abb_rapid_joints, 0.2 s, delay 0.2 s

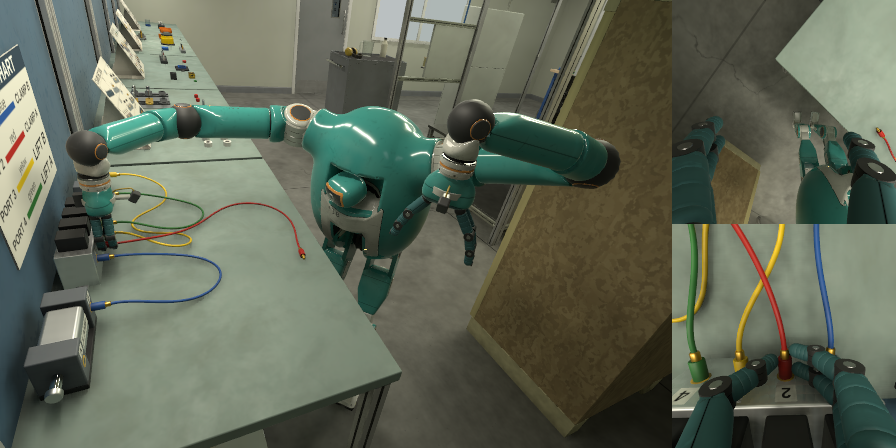R joints 87 70 -60 63 89 -93 -38, 586 -434 60, 1 -1 -100, 63 78 0, 12, tips 0 -15 145, 12 14 146, -12 16 146. L joints 126 88 -80 113 -61 100 -35, 399 269 244, 0 0 -100, 0 -100 0, 126, tips 0 75 145, 12 -74 147, -12 -74 147. Torso joints 444. Base. Camera 1026 312 629, -79 -31 -53, -43 89 12
T_ROB_R: MoveAbsJ [86.9,70.2,-60.1,63.3,88.6,-92.9,-38.5], vmax, fine, tool0;
T_ROB_R: g_MoveTo 12.2;
T_ROB_R: Set_thumb [0.0,-14.8,144.6];
T_ROB_R: Set_index [11.5,13.6,145.9];
T_ROB_R: Set_middle [-11.5,15.5,146.2];
T_ROB_L: MoveAbsJ [126.3,88.0,-79.8,112.9,-61.4,100.3,-35.3], vmax, fine, tool0;
T_ROB_L: g_MoveTo 126.1;
T_ROB_L: Set_thumb [0.0,75.1,145.4];
T_ROB_L: Set_index [11.5,-74.1,146.5];
T_ROB_L: Set_middle [-11.5,-74.1,146.5];
Set_torso [444.4];
Set_base [0.0,0.0,0.0];

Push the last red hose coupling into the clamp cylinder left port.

T_ROB_R: MoveAbsJ [89.4,74.5,-60.8,73.6,91.7,-95.2,-34.6], vmax, fine, tool0;
T_ROB_R: g_MoveTo 27.0;
T_ROB_R: Set_thumb [0.0,-23.7,145.7];
T_ROB_R: Set_index [11.5,21.0,146.6];
T_ROB_R: Set_middle [-11.5,21.4,146.5];
T_ROB_L: MoveAbsJ [126.4,88.1,-79.7,112.9,-61.3,100.4,-35.3], vmax, fine, tool0;
Set_base [0.2,0.1,0.0];
